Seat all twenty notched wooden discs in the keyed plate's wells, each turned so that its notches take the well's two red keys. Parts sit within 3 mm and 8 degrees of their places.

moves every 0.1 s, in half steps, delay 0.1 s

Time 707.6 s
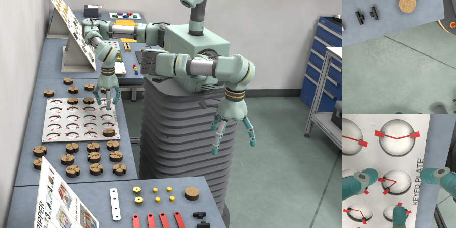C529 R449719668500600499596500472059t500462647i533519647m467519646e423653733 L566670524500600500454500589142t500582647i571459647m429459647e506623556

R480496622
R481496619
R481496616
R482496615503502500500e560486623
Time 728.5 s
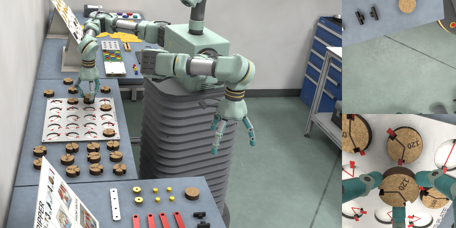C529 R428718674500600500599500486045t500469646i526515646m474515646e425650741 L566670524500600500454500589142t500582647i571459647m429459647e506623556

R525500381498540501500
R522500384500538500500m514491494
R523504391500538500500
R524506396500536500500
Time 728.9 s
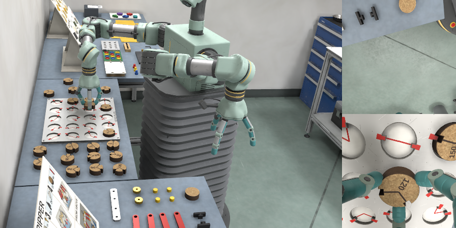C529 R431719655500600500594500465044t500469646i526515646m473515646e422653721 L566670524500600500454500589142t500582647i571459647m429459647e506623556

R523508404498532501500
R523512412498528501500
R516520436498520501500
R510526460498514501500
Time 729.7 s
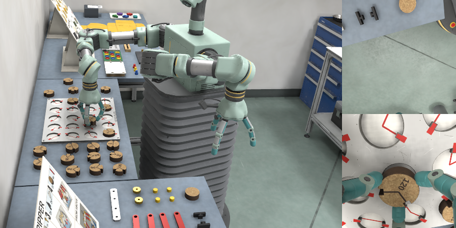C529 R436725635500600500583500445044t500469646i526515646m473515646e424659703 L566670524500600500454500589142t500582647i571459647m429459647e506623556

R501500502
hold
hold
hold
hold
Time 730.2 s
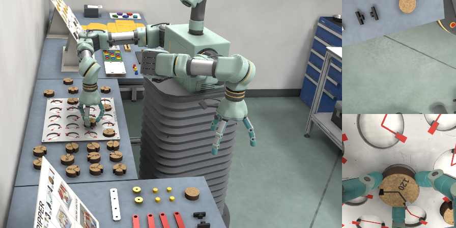C529 R436726634499600500583500445044t500469646i526515646m473515646e424659703 L566670524500600500454500589142t500582647i571459647m429459647e506623556

R500498506
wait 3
Ri486491494
hold
hold
R501496502
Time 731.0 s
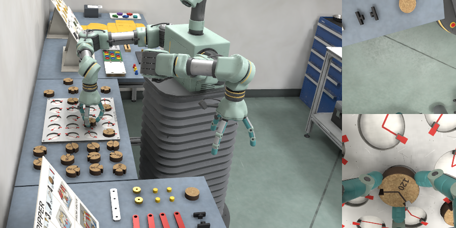C529 R436726635500600500583500445044t500469646i526514646m473515646e424659704 L566670524500600500454500589142t500582647i571459647m429459647e506623556

R503498500
R503498497
R503500497
R502502499
R501504502
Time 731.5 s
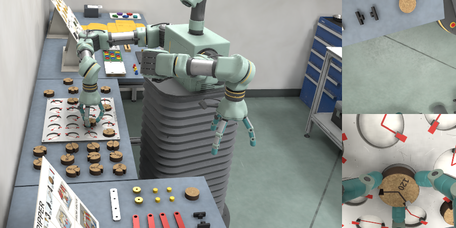C529 R436726634500600500583500445044t500469646i526514646m473515646e424660703 L566670524500600500454500589142t500582647i571459647m429459647e506623556

R501506504
R501506504
R501504504
R501504502
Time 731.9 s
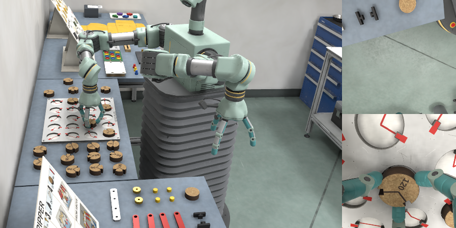C529 R436728634500600500583500445044t500469646i526514646m473515646e424661703 L566670524500600500454500589142t500582647i571459647m429459647e506623556

R500504503
R500504503
R500504503
hold
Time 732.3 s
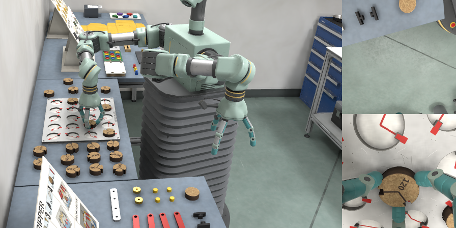C529 R436729634500600500583500445044t500469646i526514646m474515646e424661703 L566670524500600500454500589142t500582647i571459647m429459647e506623556

R500500503
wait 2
R500496503t500506499i493496498m507495498
R501494502t500499500i499500500m500499500
R501482502t500498500i501501500m499501500
R501470504t500497500i502501500m498501500
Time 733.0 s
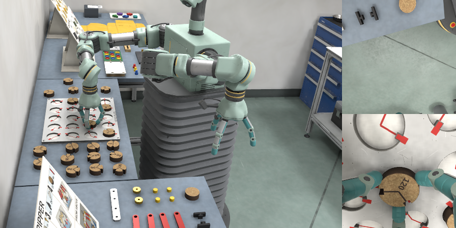C529 R436728634500600500583500445048t500467646i528515646m472516646e424661703 L566670524500600500454500589142t500582647i571459647m429459647e506623556

R499454508t500497500i503502500m497502500
R494446521t500497500
R481454548i503502500m497502500
R468466577500498500500t500498500
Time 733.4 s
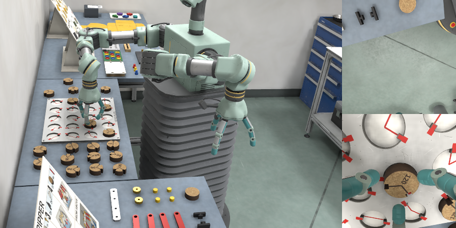C529 R435721637499600500583501445054t500464646i530517646m469517646e423656706 L566670524500600500454500589142t500582647i571459647m429459647e506623556

R459480603i502502500m498501500
R455486614500496500500
R453490621502496499500t500499500m499501500
R455490623502494499500
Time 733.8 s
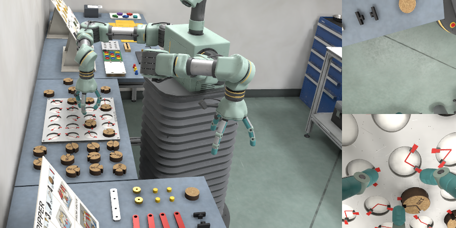C529 R427718654499600500584500446058t500463646i532519646m468518646e422653724 L566670524500600500454500589142t500582647i571459647m429459647e506623556

R453492624
R450492624500496500500
R448494621500496500500
R448496618500496500500
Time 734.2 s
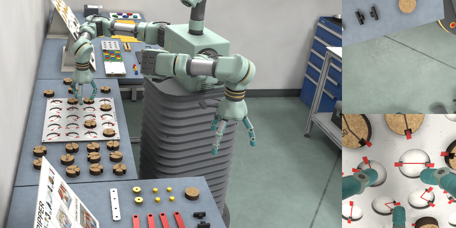C529 R419717674500600500586500448059t500462646i532519646m467519646e426652744 L566670524500600500454500589142t500582647i571459647m429459647e506623556

R447500616500496500500
R448502615500496500500
R451502615500496500500
R454502615500496500500
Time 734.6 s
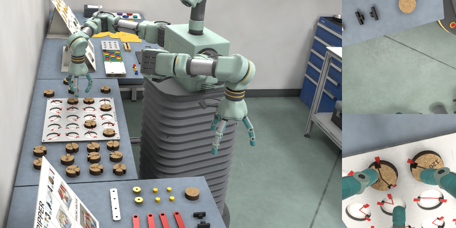C529 R410718692500600500587500450059t500462646i532519646m467519646e432651759 L566670524500600500454500589142t500582647i571459647m429459647e506623556

R455504614501496502500
R456508611501496502500e538494560 Le497500503
R461508602501496502500
R466508589
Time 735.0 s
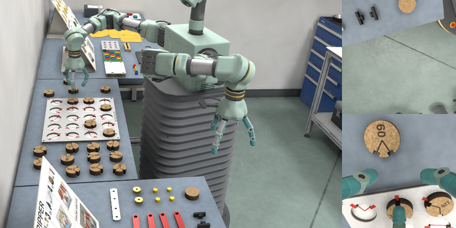C529 R403719710500600500588500453059t500462646i532519646m467519646e438650771 L566670524500600500454500589142t500582647i571459647m429459647e506623556

R475516569500498500500
R482524547
R491528526
R498526513
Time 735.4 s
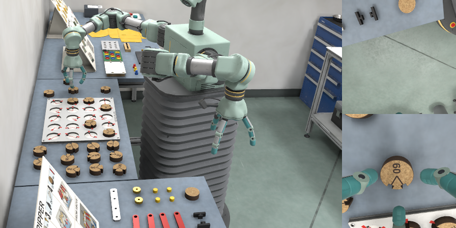C529 R399723720500600499588500453059t500462646i532519646m467519646e441651775 L566670524500600500454500589142t500582647i571459647m429459647e506623556

R501516504
hold
hold
hold
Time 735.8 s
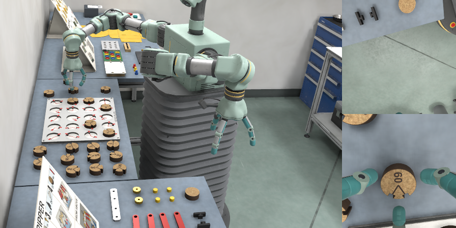C529 R398725720500600500588500453059t500462646i532519646m467519646e442652775 L565670524500600500454500589142t500582647i571459647m429459647e506623556

hold
hold
R502498499
R503496497
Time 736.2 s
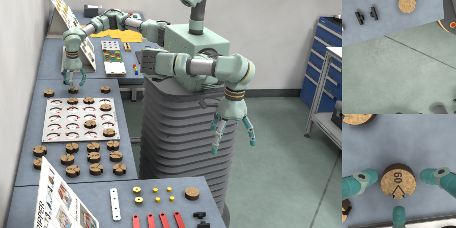C529 R399725720500600500588500453059t500462646i532519646m467519646e442652775 L565670524500600500454500589142t500582647i571459647m429459647e506623556

hold
hold
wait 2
R500504497
R500512494
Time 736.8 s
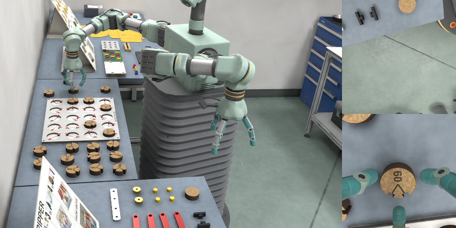C529 R399725720500600500588500453059t500462646i532519646m467519646e441652775 L565670524500600500454500589142t500582647i571459647m429459647e506623556

R500520494
R500522497
R502520499
R502516499
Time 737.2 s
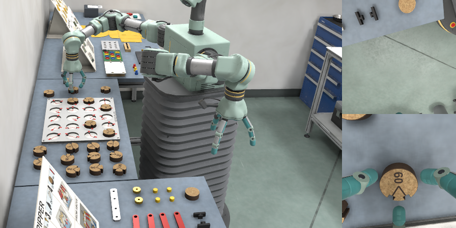C529 R398728719500600500588500453059t500462646i532519646m467519646e441654774 L565670524500600500454500589142t500582647i571459647m429459647e506623556

hold
R500502497
hold
R502498499t500503500i497498500m503498500
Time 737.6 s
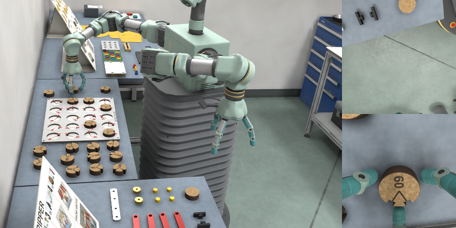C529 R398730719500600500588500453059t500462646i532519646m467519646e440654773 L565670524500600500454500589142t500582647i571459647m429459647e506623556

Rt500511500i490494500m510494500
Rt500511500
Rt500501500i498499500m502499500
Rt500505498i493496497m508496497
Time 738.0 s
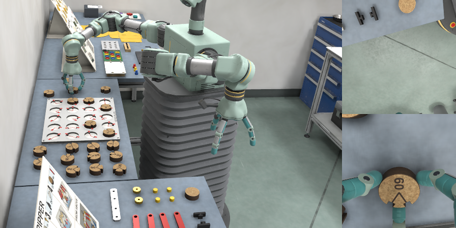C529 R398730719500600500588500453046t500469647i527516647m473516647e440654773 L566670524500600500454500589142t500582647i571459647m429459647e506623556

Rt500510496i486492494m514492494
Rt500513495i484491493m516491493
Rt500512496
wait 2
R503486500
R503472500500498500500
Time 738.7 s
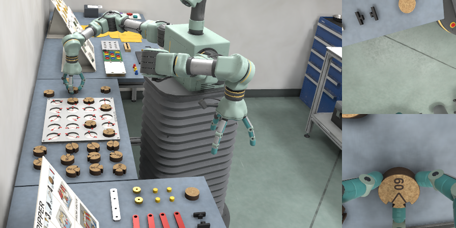C529 R398730719500600500588500453045t500470646i526515646m474515646e440654773 L565670524500600500454500589142t500582647i571459647m429459647e506623556

R506456495500496500500
R508446485500490500500
R512450461500480500500
R512460437500468500500
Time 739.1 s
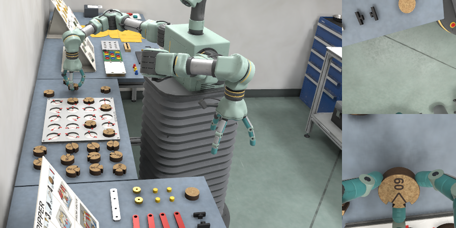C529 R399723717500600500591500458045t500470646i526515646m474515646e440652773 L566670524500600500454500589142t500582647i571459647m429459647e506623556

R515474416500460500500
R517482406500454500500
R520488404500452500500
R520490404500452500500e461486426
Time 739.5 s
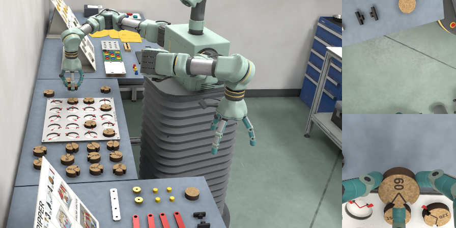C529 R401720702500600500598500481045t500470646i526515646m474515646e434650764 L565670524500600500454500589142t500582647i571459647m429459647e506623556

R520494407500452500500
R522496405500452500500
R525496405500450500500
R526496404500450500500
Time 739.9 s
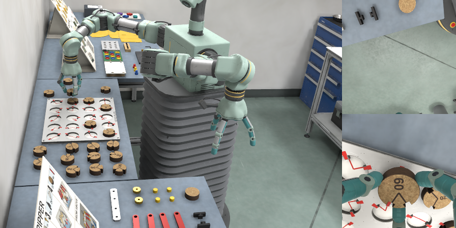C529 R405719687500600500600500508045t500470646i526515646m474515646e429648752 L566670524500600500454500589142t500582647i571459647m429459647e506623557

R526496401498450501500
R526498401498452501500
R528500403498452501500
R527502406500452500500
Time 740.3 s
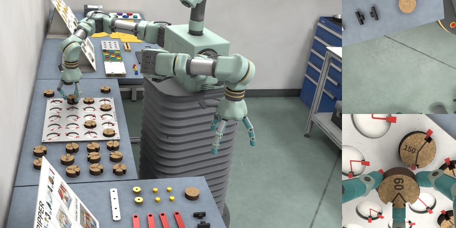C529 R409719670500600500594500535045t500470646i526515646m474515646e424648738 L566670524500600500454500589142t500582647i571459647m429459647e506623557

R526504410500454500500
R523508412500456500500
R520510422498460501500
R517514433497464500500
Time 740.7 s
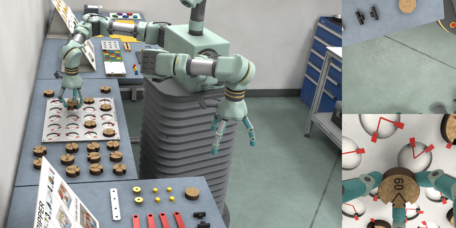C529 R413721656500600500581500558045t500470646i526515646m474515646e422648724 L566670524500600500454500589142t500582647i571459647m429459647e506623557

R512520453497474500500
R507524471500484500500
R502524487500492500500
R502518496
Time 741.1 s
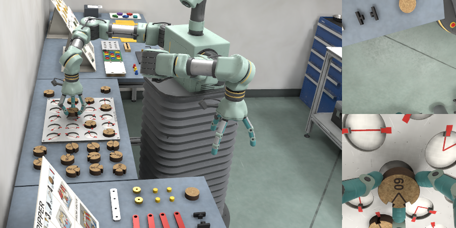C529 R414725649500600500574500567045t500470646i526515646m474515646e422650717 L566670524500600500454500589142t500582647i571459647m429459647e506623557

R501512502
hold
hold
hold
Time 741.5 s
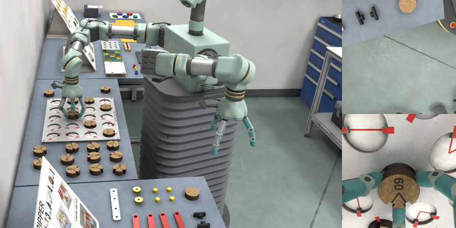C529 R414726649500600500573500568045t500470646i526515646m474515646e422651717 L566670524500600500454500589142t500582647i571459647m429459647e506623556

hold
hold
Rm514490494
R501496504
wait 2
Ri486491495m515491494
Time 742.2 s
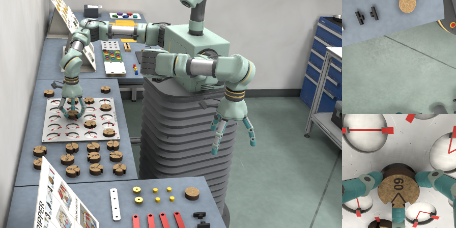C529 R414726649500600500574500568044t500469646i526515645m473514646e422651717 L566670524500600500454500589142t500582647i571459647m429459647e506623556

hold
hold
R498498501
R496498501
R496500501
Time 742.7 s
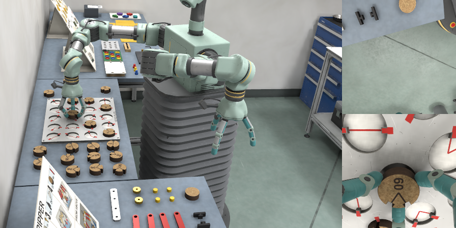C529 R414726649500600500574500568044t500469646i526515646m473515646e422651717 L566670524500600500454500589142t500582647i571459647m429459647e506623557

R498502501
R498504501
R500504503
R500504503
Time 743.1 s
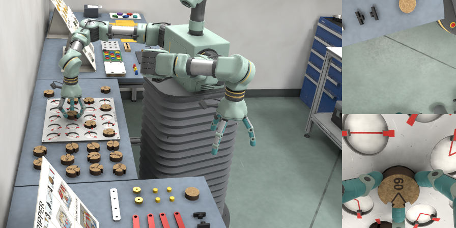C529 R413727649500600500574500568044t500469646i526515646m473515646e422652717 L566670524500600500454500589142t500582647i571459647m429459647e506623557

R501504502
R501506502
R501506502
R500506503
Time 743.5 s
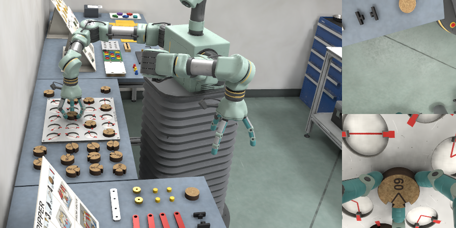C529 R413728649500600500574500568044t500469646i526515646m473515646e422652717 L566670524500600500454500589142t500582647i571459647m429459647e506623557

hold
hold
hold
R501502504
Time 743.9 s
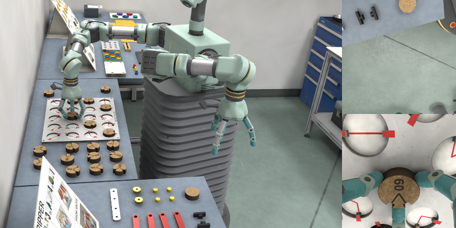C529 R413728649500600500574500568044t500470646i526516646m473515646e422652717 L566670524500600500454500589142t500582647i571459647m429459647e506623557

hold
R503502503i487490495m516492494
R503504503
hold
R501504502
hold
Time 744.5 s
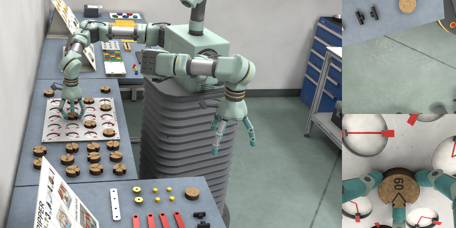C529 R413729649500600500574500568045t500470646i527515646m474515646e422653717 L566670524500600500454500589142t500582647i571459647m429459647e506623557

hold
R500500503t500509497i489493496m511493496
R500496503t500503499i496498499m504498499
R500486503t500499500i501500500m499500500
R500472503t500498500i502501500m498501500
R500454506t500497500i503501500m498502500
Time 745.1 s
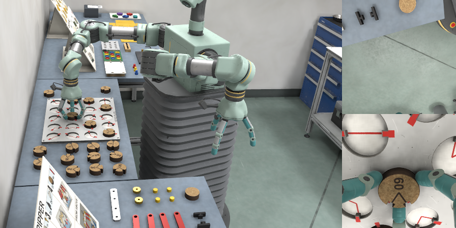C529 R413728649500600500574500568048t500468646i528516646m472516646e422652717 L566670524500600500454500589142t500582647i571459647m429459647e506623557

R499444517t500496500i503502500m497502500
R492450543500504500500i503502500
R483464572500510500500t500497500i503502500m497501500
R474480599500514500500m498501500
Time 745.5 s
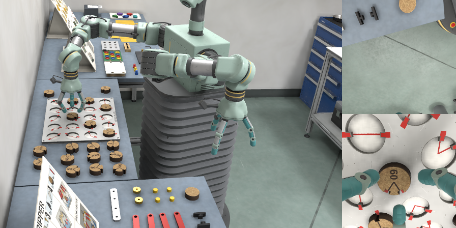C529 R412720654500600500575500566056t500464646i531518646m469518646e422647723 L566670524500600500454500589142t500582647i571459647m429459647e506623556

R470490612500514500500m498501500
R469496621500514500500
R470496622500514500500
R471496620500516500500
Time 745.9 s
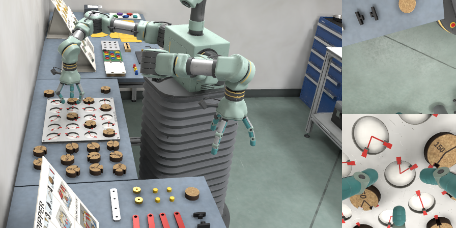C529 R406719672500600500580500560059t500463646i533518646m468519646e425646740 L566670524500600500454500589142t500582647i571459647m429459647e506623556

R471496617500516500500
R471496614500516500500
R471496614502516499500
R468496614502516499500
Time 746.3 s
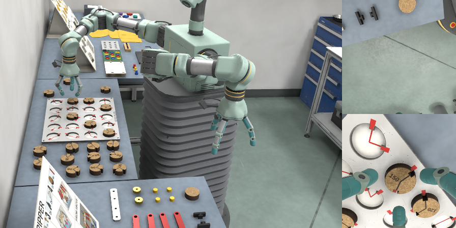C529 R401718691500600499585500552059t500463646i533518646m467519646e430646755 L566670524500600500454500589142t500582647i571459647m429459647e506623557

R468498614500514500500
R468500617501514502500
R466500618501516502500
R468500619501516502500
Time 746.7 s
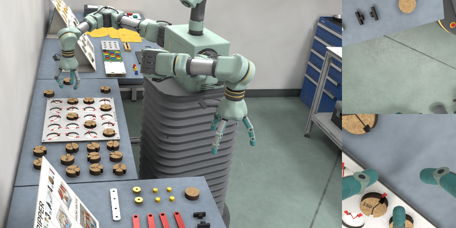C529 R396719710500600500589500545059t500463646i533518646m467519646e436647767 L566670524500600500454500589142t500582647i571459647m429459647e506623557

R466502618500516500500e533500548
R469506615500514500500
R470508612500514500500
R473510604500514500500
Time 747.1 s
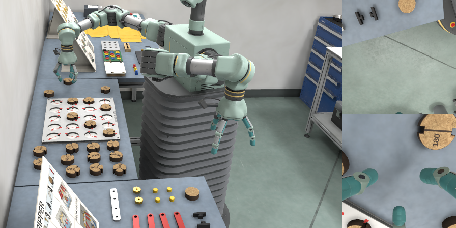C529 R390720729500600499593500537059t500463646i533518646m467519646e442647775 L565670524500600500454500589142t500582647i571459647m429459647e506623556

R477512593501512502500
R481514574501510502500
R487518556
R493520532
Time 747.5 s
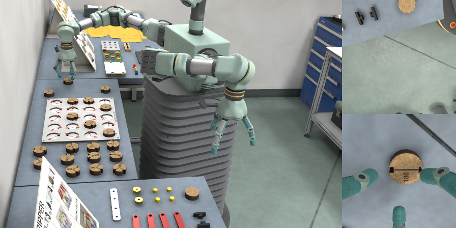C529 R386723742500600499595500532059t500463646i533518646m467519646e445649779 L565670524500600500454500589142t500582647i571459647m429459647e506623556

R500520516500502500500
R501514504
hold
hold
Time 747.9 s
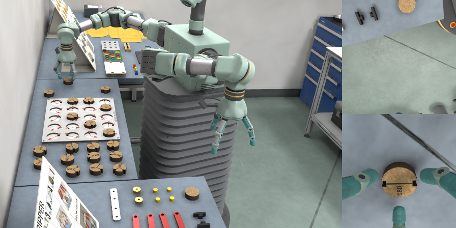C529 R385726745500600499595500531059t500463646i533518646m467519646e445650779 L565670524500600500454500589142t500582647i571459647m429459647e506623557

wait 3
R504496499
R505496496
hold
hold
